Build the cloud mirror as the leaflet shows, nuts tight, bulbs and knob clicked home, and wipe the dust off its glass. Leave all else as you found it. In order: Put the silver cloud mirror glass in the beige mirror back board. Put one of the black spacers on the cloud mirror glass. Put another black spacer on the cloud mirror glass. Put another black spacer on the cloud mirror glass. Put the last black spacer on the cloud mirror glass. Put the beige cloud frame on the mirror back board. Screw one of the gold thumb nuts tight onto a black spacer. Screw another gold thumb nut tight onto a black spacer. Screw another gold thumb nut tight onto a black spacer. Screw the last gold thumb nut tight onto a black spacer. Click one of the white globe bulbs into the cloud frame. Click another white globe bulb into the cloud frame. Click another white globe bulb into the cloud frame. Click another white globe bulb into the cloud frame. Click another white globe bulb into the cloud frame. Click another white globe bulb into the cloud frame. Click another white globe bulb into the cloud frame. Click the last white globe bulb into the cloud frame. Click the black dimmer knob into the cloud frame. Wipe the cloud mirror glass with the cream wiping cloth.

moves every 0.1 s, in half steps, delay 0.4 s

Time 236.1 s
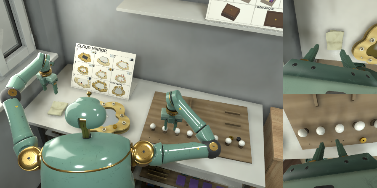C540 R547773496500600500599500489037e585747443 L371761557501600500591499460070e352711487

R564498466500464500500e491478432
R564500466500464500500e487470433
R562500464500464498500
R552510470500468498500
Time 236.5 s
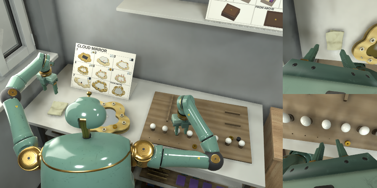C540 R560774488500600500598500517038e585750429 L371761557501600500591499460070e352711487

R537530481500478498500
R521542489500488500500
R508542493
R502538498
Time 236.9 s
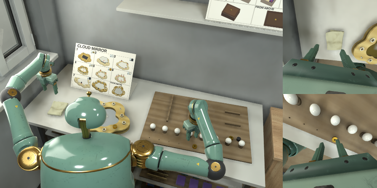C540 R574774481500600500590500544038e583745414 L371761557501600500591499460070e352711487

R500532500
R498524500
R498518500
R500512500
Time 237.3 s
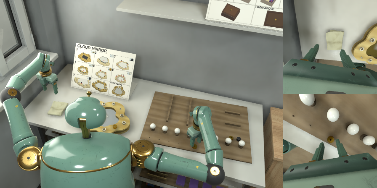C540 R578784479500600500586500551038e581747408 L371761557501600500591499460070e352711487

R502508498
hold
R500500498
hold
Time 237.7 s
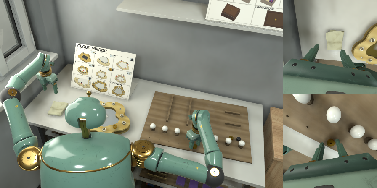C540 R578788479500600500586500551038e581748408 L371761557501600500591499460070e352711487

hold
R502500502500500500492
R502500502500500500462
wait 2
R500500500
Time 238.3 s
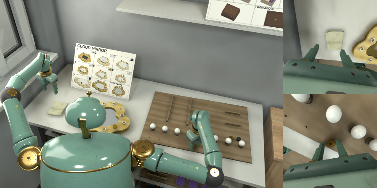C540 R578789479500600500586500551038e580748408 L371761557501600500591499460070e352711487

hold
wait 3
R500494500
R500488500
R500480498
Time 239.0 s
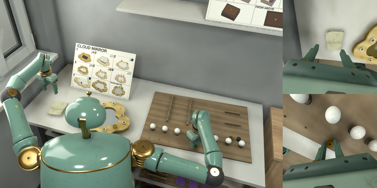C540 R578789479500600500586500551025e581748408 L371761557501600500591499460070e352711487

R500472498
R500458500500494500500
R498448500500488500500e503484512
R484446503500480500500
R468450506500472500500
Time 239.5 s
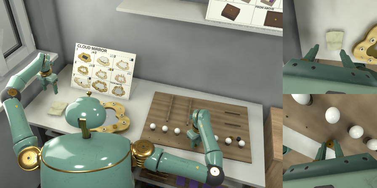C540 R578787479500600500586500551025e581747408 L371761557501600500591499460070e352711487

R451470511500466500500
R439490516500464500500
R433500517498462500500e511506539
R431500517500462500500
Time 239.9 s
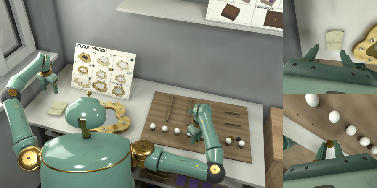C540 R576776480500600500580500561025e582743412 L371761557501600500591499460070e352711487

R431498515500464502500
R431498515500464502500
R433500515500462502500
R433500517500462502500
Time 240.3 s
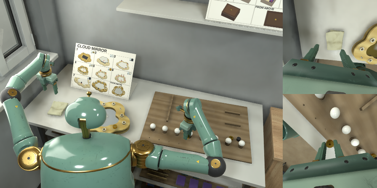C540 R564773483501600500563500578025e583742418 L371761557501600500591499460070e352711487

R431500517500462502500
R429498517500462500500
R429498517500464500500
R429500517500464502500e488504585
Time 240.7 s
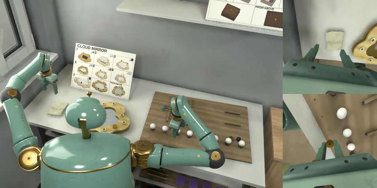C540 R549773486501600500538500592025e585743429 L371761557501600500591499460070e352711487

R431500517500462502500
R431500517500462502500
R429500519500462500500e468502590
R431498519500462500500
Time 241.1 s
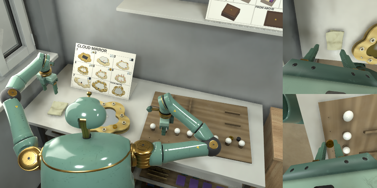C540 R534773490501600500510500599025e585745447 L371761557501600500591499460070e352711487

R431498517500464502500
R431498515500464502500
R431498517500462502500
R431500519500462502500
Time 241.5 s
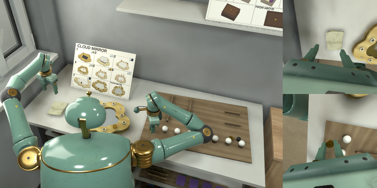C540 R518774494501600500481500598025e579746467 L371761557501600500592499460070e352711487

R431500517500462502500
R433498515500464500500
R433498517502464500500
R431498517500462502500
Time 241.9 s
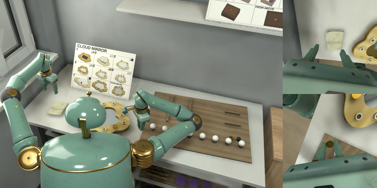C540 R503773498501600500454501589025e569745484 L371761557501600500591499460070e352711487

R431498517500462502500
R431498519500464502500
R431498519500464502500
R433498517502462502500e436494530
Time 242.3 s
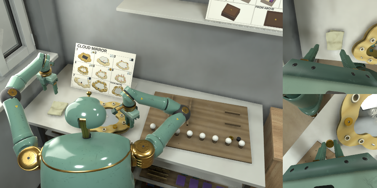C540 R488773502501600500431501572025e556743497 L371761557501600500591499460070e352711487

R431500517502462502500
R431500517500464502500
R431498517500462500500
R431498517502462502500
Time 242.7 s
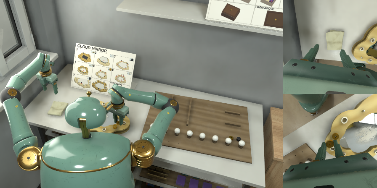C540 R473773506501600499413501550025e542740506 L371761557501600500591499460070e352711487

R433500517500464502500
R433500519500462502500
R431498519502462502500e436492504
R431498517502464502500
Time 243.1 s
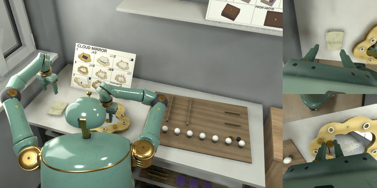C540 R458773510501600499403501523025e527737511 L371761557501600500591499460070e352711487

R431498517500464502500
R431498519500462502500
R431498519500462500500
R431498517502462502500
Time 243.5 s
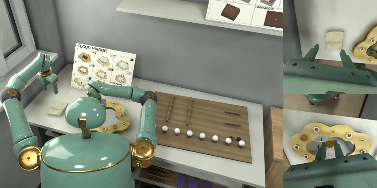C540 R443774514501600500400501494025e513734513 L371761557501600500591499460070e352711487

R435498517502466502500
R441498516500468502500
R455498513500476502500
R468498508502484502500
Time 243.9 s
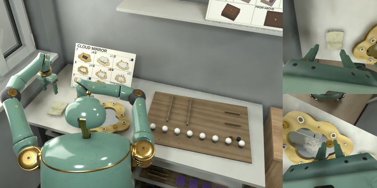C540 R427774518501600499406501466025e498731511 L371761557501600500592499460070e352711487

R484498505502492502500
hold
hold
hold
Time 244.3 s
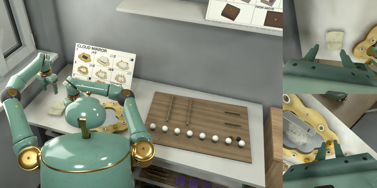C540 R415774522501600499416500445025e484728508 L371761557501600500591499460070e352711487

hold
R502504496
R504512496
R502516496
R502518496
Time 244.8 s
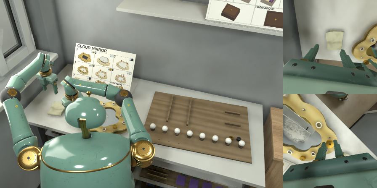C540 R413774523500600500418500442025e483728507 L371761557501600500591499460070e352711487

R500516498
R500514500
R502514498
R502512498
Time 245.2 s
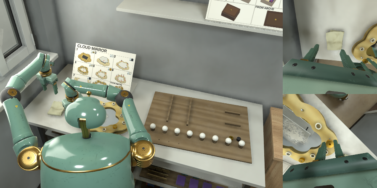C540 R413777522500600500418500442025e483730508 L371761557501600500591499460070e352711487

R502508500
R500506500
R500506500
R502506498
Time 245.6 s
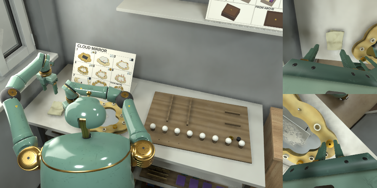C540 R413780522500600500418500442025e484732509 L371761557501600500591499460070e352711487

hold
R502502498500498498500
hold
hold
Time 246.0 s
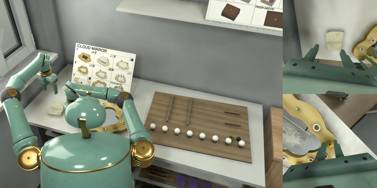C540 R413782522500600500418500442025e484733509 L371761557501600500592499460070e352711487

hold
R502502498500522500500
R502502498500548500500
R502502498500574498500
R500502498500594498500
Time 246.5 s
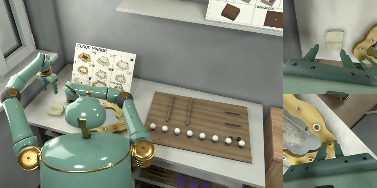C540 R413782522500600500419500442025e484733509 L371761557501600500592499460070e352711487

R502502498500604500500e498524504
R502502498500604500500
R502504498500606500500
R500504498500606500500
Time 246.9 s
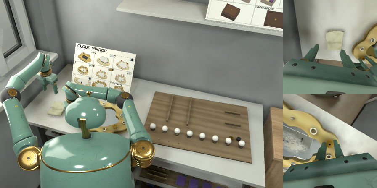C540 R413782522500600500404500471025e484734509 L371761557501600500591499460070e352711487

R500504498500604500500e496526502
R500504498500604500500
R500504498500606500500
R500504498500606500500
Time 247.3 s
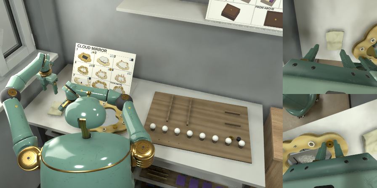C540 R413782522500600500412500547025e483738510 L371761557501600500591499460070e352711487

R500504498500606500500e500502500
R500504498500606500500
R500504500500604500500e500502500
R500504500500604500500
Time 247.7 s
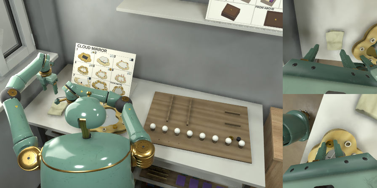C540 R413782522500600500472500596025e482742510 L371761557501600500591499460070e352711487

R500504500502606500500e500504500
R500504500500606498500e500498500
R500504500500604500500
R500504500502604500500e500502500
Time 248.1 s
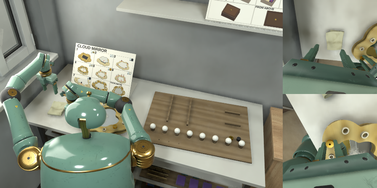C540 R413782522500600500548500588025e482743510 L371761557501600500591499460070e352711487

R500504500500606500500
R502504500500606498500e500500500
R502504500500604498500e502496502
R502504500500606500500e502498502
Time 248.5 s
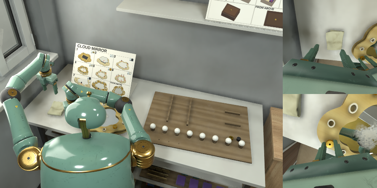C540 R413782522500600500596500528025e482743510 L371761557501600500591499460070e352711487

R502504500500606498500
R502504500500606498500e498500500
R500504500500604500500
R502504500500604500500e500502500
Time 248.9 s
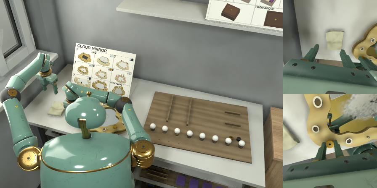C540 R413782522500600500587500451025e482743510 L371761557501600500592499460070e352711487

R502504500500606498500
R502504500500604498500
R502504500500584500500
R502504500500560500500
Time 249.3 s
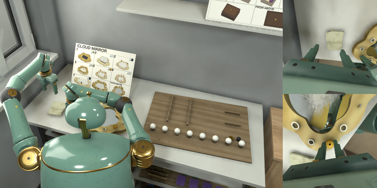C540 R413782522500600500526500404025e482743510 L371761557501600500591499460070e352711487

R502504500500534500500
hold
hold
hold
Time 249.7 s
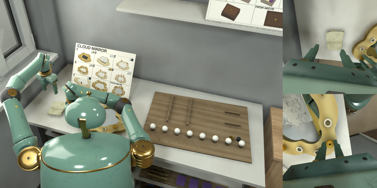C540 R413782522500600500456500410025e482745510 L371761557501600500592499460070e352711487

hold
R502504498500500500515
R502504498500500500508
R500502500
hold
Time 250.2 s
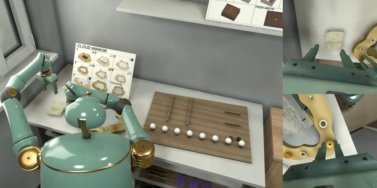C540 R413782522500600500443500418025e482746510 L371761557501600500591499460070e352711487

R500498498500488500500
R502498498500468500500
R502498498500442500500
R500498498500416500500
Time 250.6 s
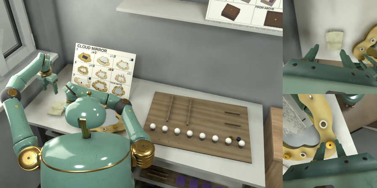C540 R413783522500600500443500418033e482746510 L371761557501600500591499460070e352711487

R500500500500400500500
R500500500500396500500
R500498498500396500500
R500498498500398500500
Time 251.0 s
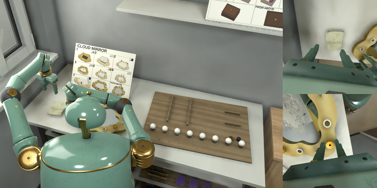C540 R413783522500600500473500404033e482743510 L371761557501600500591499460070e352711487

R502498498500398500500e504488500
R502498498500396500500
R500498498500396500500
R500498500500396500500
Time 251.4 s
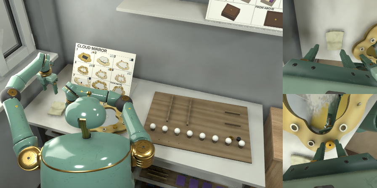C540 R413783522500600500541500409033e483740510 L371761557501600500591499460070e352711487

R500498500500396500500
R500498500500396502500
R500498498498396500500
R500498498500396500500
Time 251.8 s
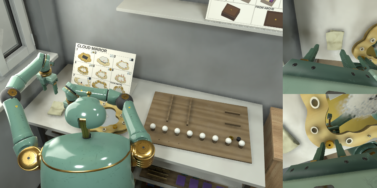C540 R413783522501600500593499464033e483736509 L371761557501600500591499460070e352711487

R500498498500396500500e502494500
R502500500500398500500
R500500500500396500500
R500496498500396500500
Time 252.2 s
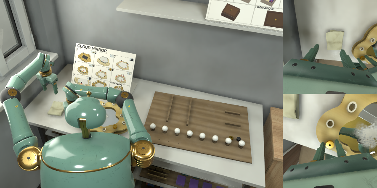C540 R413783522501600500591500541033e484732509 L371761557501600500591499460070e352711487

R500496498498396500500
R500500500498396500500
R500500500500398502500
R502498498500398502500
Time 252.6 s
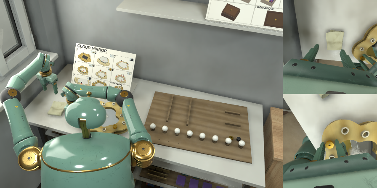C540 R413783522501600500525500597033e484729508 L371761557501600500591499460070e352711487

R502498498500396500500
R500500498500396500500
R500498498500396500500
R500498498500398500500
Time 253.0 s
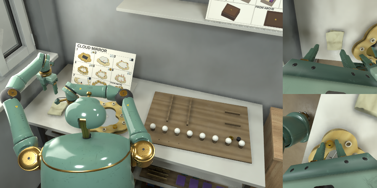C540 R413783522500600500458500591033e484727508 L371761557501600500591499460070e352711487

R500498500500396500500
R500498500500396500500
R500498498500408500500
R502498498500428498500
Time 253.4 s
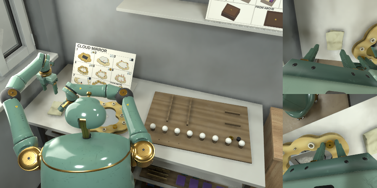C540 R413783522500600500403500524033e484725507 L371761557501600500591499460070e352711487

R502498498500456498500
R500500498500482500500
R500500498
hold
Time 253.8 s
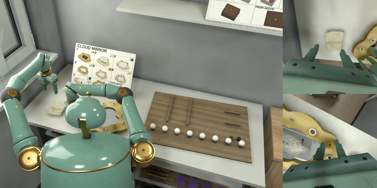C540 R413783522500600500409500459033e484724506 L371761557501600500591499460070e352711487

R500498500500500500495
hold
hold
hold
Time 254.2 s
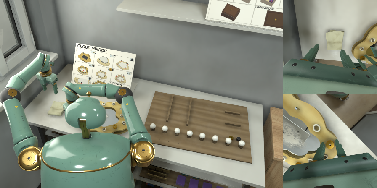C540 R413783522500600500419500442033e483723506 L371761557501600500591499460070e352711487

R500498498500500500472
hold
hold
hold
